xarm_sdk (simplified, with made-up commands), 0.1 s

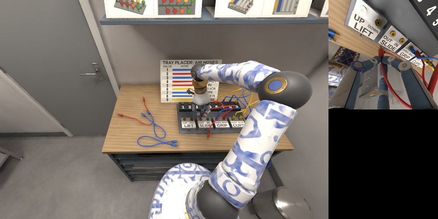R 476 -63 152, -20 -24 -95, 15 -97 21, 6, tips 0 -15 149, 9 0 147, -7 5 147. Base. Head 0 50. Camera 19 151 735, 64 0 -77, 0 -100 0
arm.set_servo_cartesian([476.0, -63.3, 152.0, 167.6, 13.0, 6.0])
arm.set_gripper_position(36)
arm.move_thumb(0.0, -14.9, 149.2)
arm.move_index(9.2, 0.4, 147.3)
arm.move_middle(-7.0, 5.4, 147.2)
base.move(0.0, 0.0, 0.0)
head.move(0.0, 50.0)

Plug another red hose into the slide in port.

arm.set_servo_cartesian([500.3, -101.0, 136.3, 162.9, 17.8, 2.4])
arm.set_gripper_position(0)
arm.move_thumb(0.0, -10.2, 147.4)
arm.move_index(3.5, -5.1, 143.4)
arm.move_middle(-6.5, 4.4, 146.9)
base.move(-0.2, 0.1, 0.0)
